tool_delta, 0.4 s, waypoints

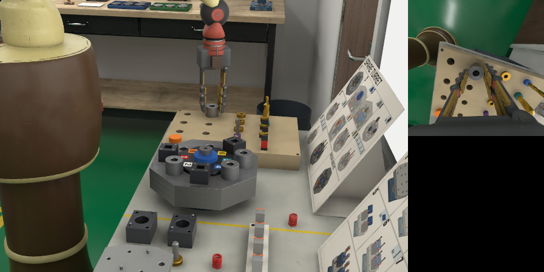R 35 536 1437, 0 100 0, 98 0 22, 39. Base. Camera 572, 1 41 91, 100 -2 0

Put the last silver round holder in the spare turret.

R493497421500500500490
